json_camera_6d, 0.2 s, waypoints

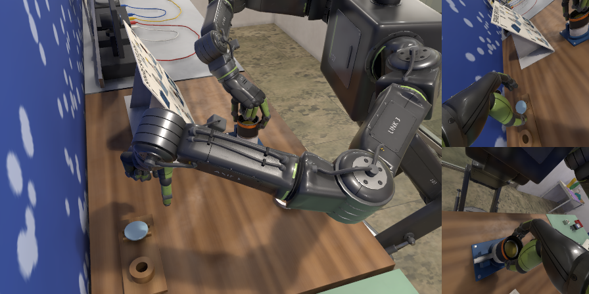R 77 -70 998, 0 79 62, 90 27 -35, 52, tips 14 10 124, 24 77 125, 6 76 125, -10 43 56, -22 42 51. L -121 76 721, 1 78 62, 48 54 -69, 66, tips 15 -6 124, 24 -87 126, 7 -88 125, -10 -40 66, -21 -39 59. Base. Camera 658, 0 -78 -62
{"right": {"position": [0.077, -0.070, 0.998], "rotation": [0.443, -0.556, 0.703, 0.896, 0.271, -0.351], "gripper": 0.052, "thumb": [0.014, 0.010, 0.124], "index": [0.024, 0.077, 0.125], "middle": [0.006, 0.076, 0.125], "ring": [-0.010, 0.043, 0.056], "little": [-0.022, 0.042, 0.051]}, "left": {"position": [-0.121, 0.076, 0.721], "rotation": [0.878, -0.303, 0.371, 0.478, 0.541, -0.691], "gripper": 0.066, "thumb": [0.015, -0.006, 0.124], "index": [0.024, -0.087, 0.126], "middle": [0.007, -0.088, 0.125], "ring": [-0.010, -0.040, 0.066], "little": [-0.021, -0.039, 0.059]}, "base": [0.000, 0.000, 0.000]}

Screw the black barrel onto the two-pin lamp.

{"right": {"position": [0.077, -0.069, 1.002], "rotation": [0.581, -0.506, 0.638, 0.814, 0.358, -0.458], "gripper": 0.037, "thumb": [0.018, 0.033, 0.122], "index": [0.023, 0.069, 0.124], "middle": [0.006, 0.066, 0.123], "ring": [-0.010, 0.043, 0.056], "little": [-0.021, 0.042, 0.051]}, "left": {"position": [-0.121, 0.076, 0.722], "rotation": [0.878, -0.302, 0.371, 0.478, 0.541, -0.691], "gripper": 0.067, "thumb": [0.015, -0.007, 0.124], "index": [0.024, -0.087, 0.126], "middle": [0.007, -0.088, 0.125], "ring": [-0.010, -0.041, 0.066], "little": [-0.021, -0.039, 0.059]}, "base": [0.000, -0.001, 0.000]}
